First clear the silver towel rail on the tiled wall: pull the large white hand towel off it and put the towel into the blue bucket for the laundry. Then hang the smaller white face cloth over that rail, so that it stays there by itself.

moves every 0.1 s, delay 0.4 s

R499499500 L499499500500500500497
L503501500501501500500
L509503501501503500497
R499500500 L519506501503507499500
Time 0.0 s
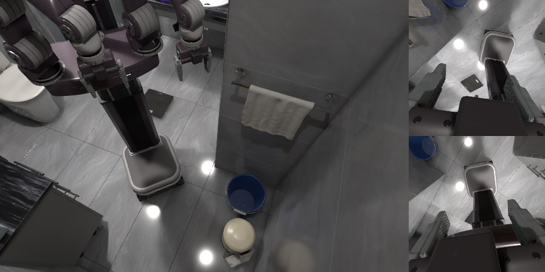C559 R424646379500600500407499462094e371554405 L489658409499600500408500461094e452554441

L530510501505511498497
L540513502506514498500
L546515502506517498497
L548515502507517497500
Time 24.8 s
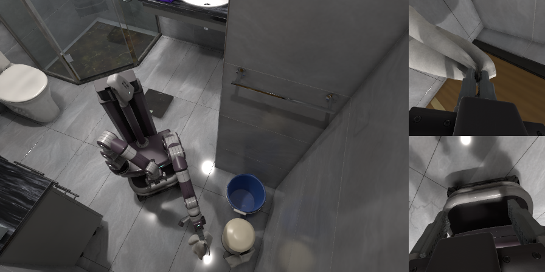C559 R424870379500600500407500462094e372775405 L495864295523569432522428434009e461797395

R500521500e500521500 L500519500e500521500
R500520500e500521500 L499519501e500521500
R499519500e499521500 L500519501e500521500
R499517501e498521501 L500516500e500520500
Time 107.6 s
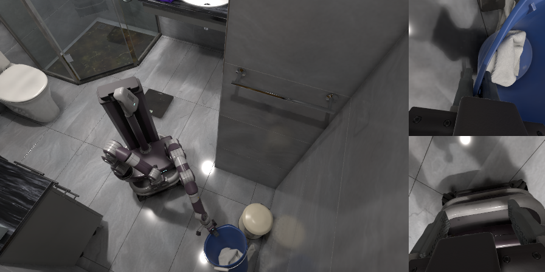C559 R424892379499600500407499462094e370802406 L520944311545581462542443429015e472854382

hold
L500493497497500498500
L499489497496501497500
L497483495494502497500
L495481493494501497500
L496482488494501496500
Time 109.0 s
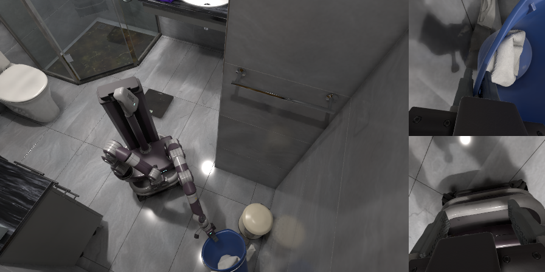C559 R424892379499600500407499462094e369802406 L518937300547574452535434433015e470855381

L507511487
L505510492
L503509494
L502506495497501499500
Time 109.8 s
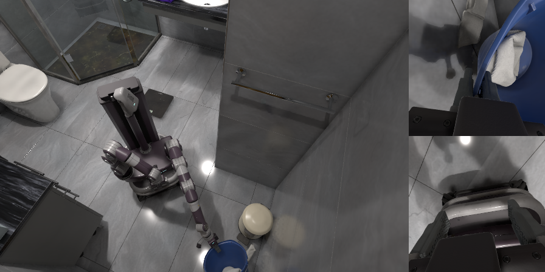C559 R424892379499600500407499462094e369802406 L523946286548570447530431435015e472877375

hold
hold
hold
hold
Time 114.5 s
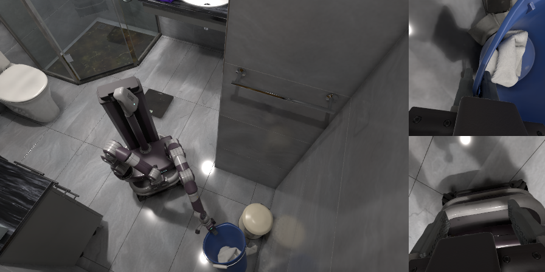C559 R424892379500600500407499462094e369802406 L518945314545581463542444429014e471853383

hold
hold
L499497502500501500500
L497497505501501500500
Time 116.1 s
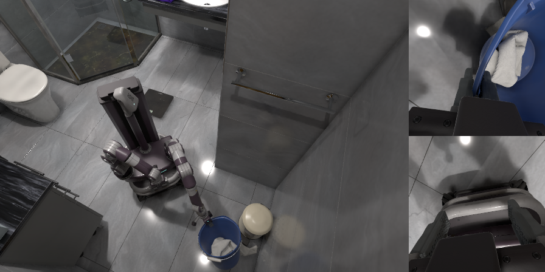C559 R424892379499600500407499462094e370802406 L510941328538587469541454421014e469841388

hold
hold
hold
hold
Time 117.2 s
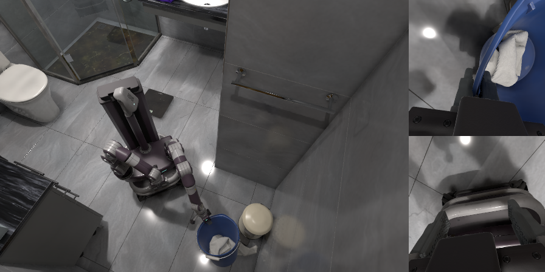C559 R424892379499600500407499462094e369802406 L508940331536589472541458419014e468838389

L473487488504507501500
L470489488504507501500
L469490488503507501500
L469493489503507501500
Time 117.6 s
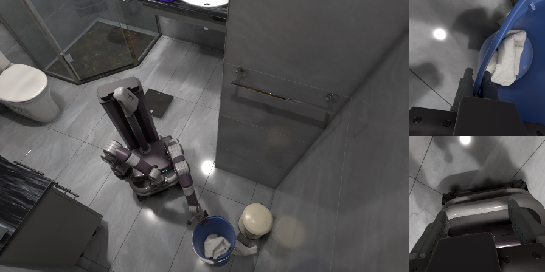C559 R424892379499600500407499462094e369802406 L500935329532592479538467413015e465834388

L470494489503506501500
L471494490503506501500
L471496491503506501500
L473497492502505501500
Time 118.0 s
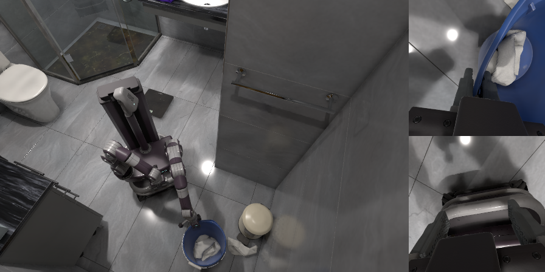C559 R424892379499600500407499462094e369802406 L487932325526595486529478407015e459834385

L477498494501505500500
L483497495500504500500
L489497496499502500500
L495498497
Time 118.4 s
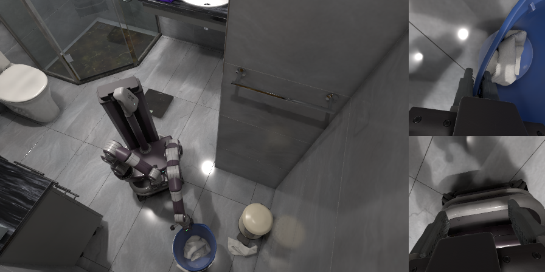C559 R424892379499600500407499462094e369802406 L474931321522597493521488403015e453836382

hold
hold
hold
hold
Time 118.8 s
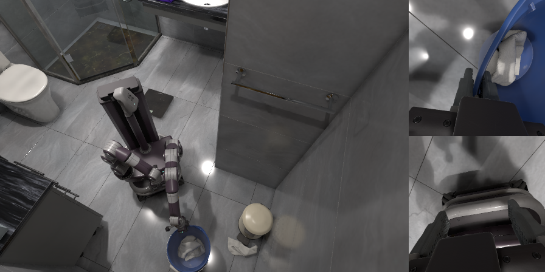C559 R424892379499600500407499462094e369802406 L467931320521598496516492402015e449838380

hold
L501498499
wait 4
L500498496498500500500
L500498494499500501500
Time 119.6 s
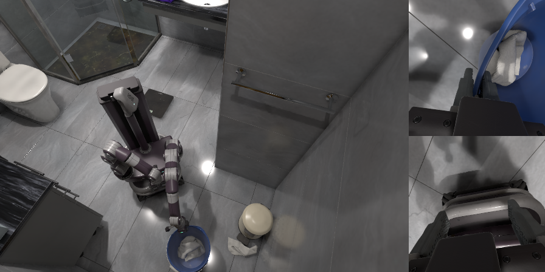C559 R424892379500600500407499462094e369802406 L467932320521598495516492402015e449839380

L501499493
L501499493498500500500
hold
hold
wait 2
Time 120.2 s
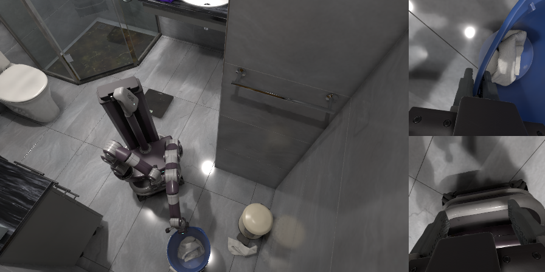C559 R424892379500600500407499462094e369802406 L467932318520598497516494402015e450841379

hold
L500499498
L500500498
L500500499
L500500499
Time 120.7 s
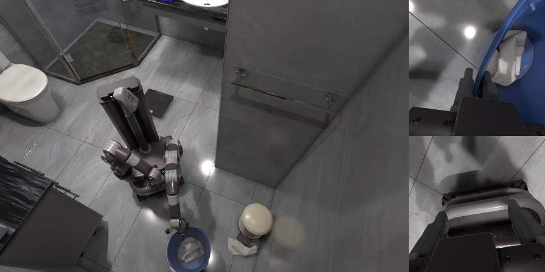C559 R424892379500600500407499462094e369802406 L467932317520598497516494402015e450842378

L500501499
L500497500
hold
hold
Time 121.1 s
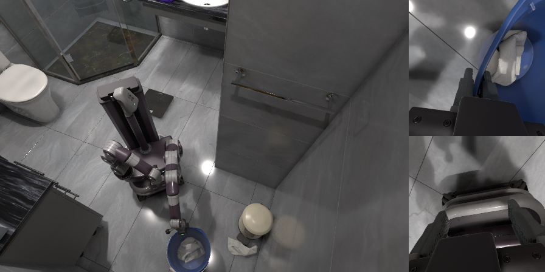C559 R424892379500600500407499462094e369802406 L467933317520598497516494402015e450843378

hold
hold
hold
L500497498498500499529
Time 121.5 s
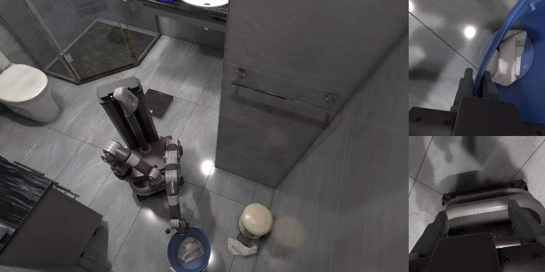C559 R424892379500600500407499462094e369802406 L467933317520598497516494402015e450842378

L500499498500500500500
hold
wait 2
L500496501
L500490501499500499500
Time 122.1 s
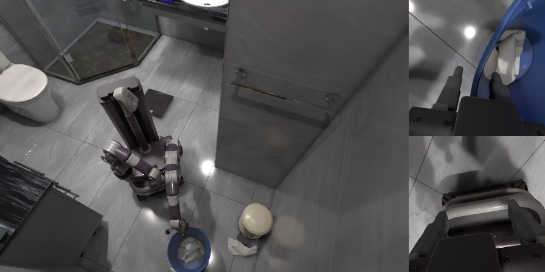C559 R424892379500600500407499462094e369802406 L467933317519598498516494401044e450843378

L500481502497500499500
L500471503495500499496
L501463504493500499500
L502460504491500499493
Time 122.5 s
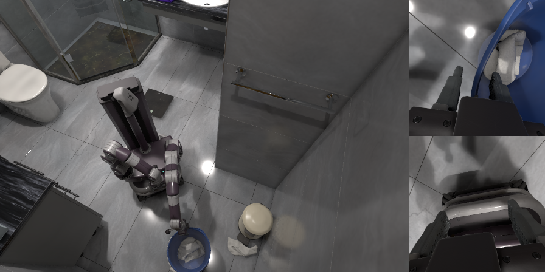C559 R424892379500600500407499462094e369802406 L467932317520598497516494402044e450843378

L510465504492500500500
L521475505493501501492
L534488505494501502500
L545498506496501502493
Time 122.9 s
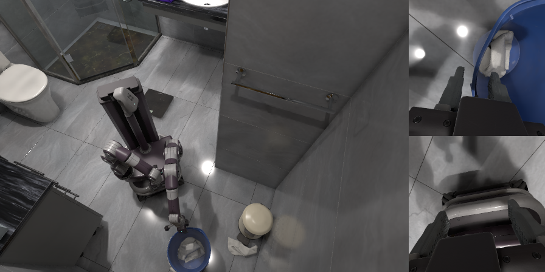C559 R424892379500600500407499462094e370802406 L468920318521597488516484403033e449833384

L550504506497501503500
L552507506497501503495
L550512506497503501500
L547518505498505499496
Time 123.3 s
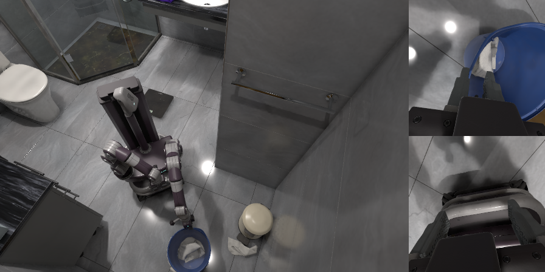C559 R424892379500600500407500462094e370802406 L479911320519596478515475404018e453824392

L543526503498507497500
L538535501499509494492
L536540500500511492500
L534542500500511491500
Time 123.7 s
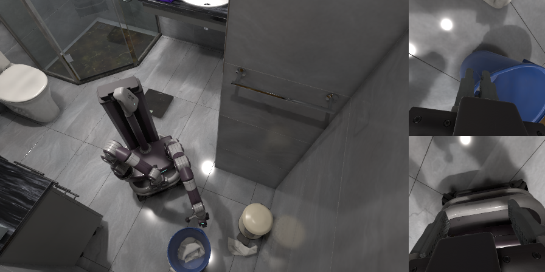C559 R424892379500600500407500462094e369802406 L501916322515595473513471405008e466827393

L533542499499511491500
L532542496499512491500
L530543492498512490500
L527544488497511489500
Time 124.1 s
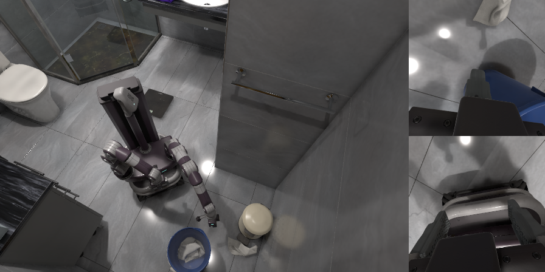C559 R424892379500600500407499462094e369802406 L518931323518594470497470405000e477838390

L523543483495511488500
L520542480494510487500
L516539480493509487500
L513534481493507489500
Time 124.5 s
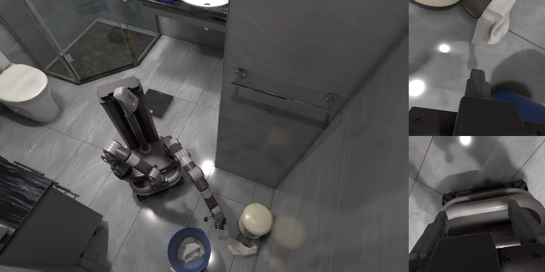C559 R424892379500600500407499462094e369802406 L532950320524591465476471407000e485855386

L511527484492505490500
L507521488492503492500
L504514491494502494500
L502509493496501496500
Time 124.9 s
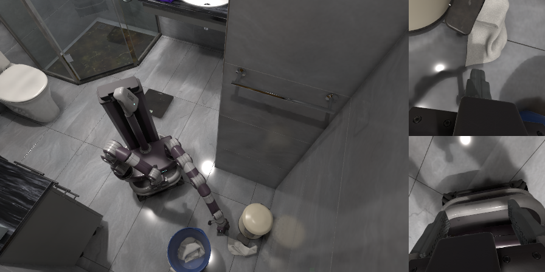C559 R424892379500600500407499462094e369802406 L540968312533583454458469414000e488878384

L501504496497501497500
L500501498
hold
hold
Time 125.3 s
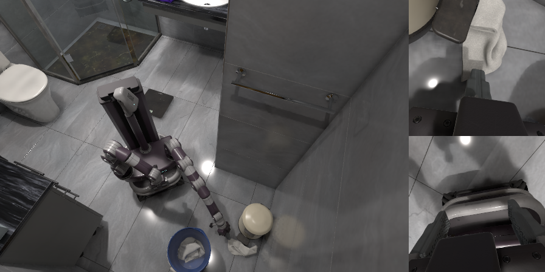C559 R424892379500600500407499462094e369802406 L544977308539575446452467419000e488895386

hold
hold
hold
hold
L499499501
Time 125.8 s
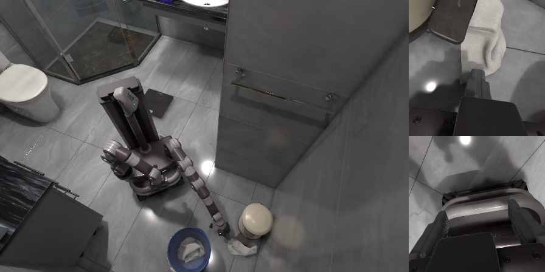C559 R424892379499600500407499462094e369802406 L544978307540573444451466420000e487898386

hold
L500498500
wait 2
L502500499498500499500
L503501497497500498500
L504501497496499497500
L504501497496499497500
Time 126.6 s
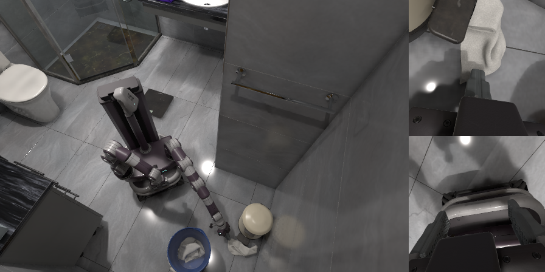C559 R424892379499600500407499462094e369802406 L544978307540573444451466420000e487898386

L503502498497500498500
L502502499498500498500
L501502500498500499500
L500503500498500499500
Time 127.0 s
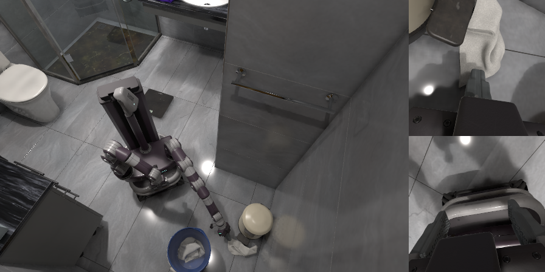C559 R424892379499600500407499462094e369802406 L545979306542570442450464421000e487901387

L499503500
L499502500499500499500
L500502500499500499500
L500503501499500499500
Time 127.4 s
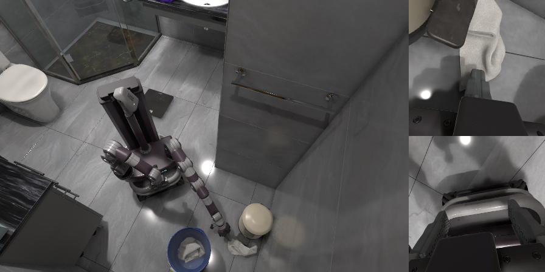C559 R424892379499600500407499462094e369802406 L546980305544567440450463422000e486906388

L500503501499500499500
L500503500499500499500
L499504501
L499499501
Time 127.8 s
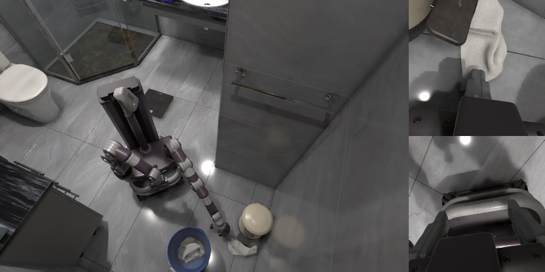C559 R424892379499600500407499462094e369802406 L546982305544565439449462423000e485910389

hold
hold
hold
hold
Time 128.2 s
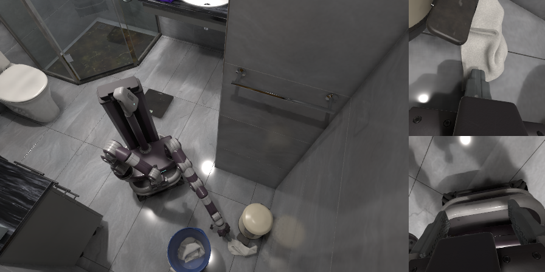C559 R424892379500600500407499462094e369802406 L546983305545564438449462423000e484914391

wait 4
L500501501
L499501501501500501500
L498501502502500502500
L497501505504500503500
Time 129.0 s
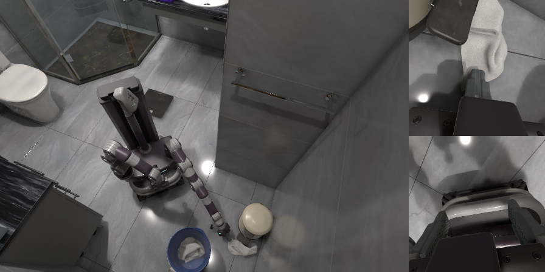C559 R424892379499600500407499462094e369802406 L546983305545564438449462423000e485912390

L495502507506500504500
L493502510507500505500
L491502512508500506500
L489503514509500507500
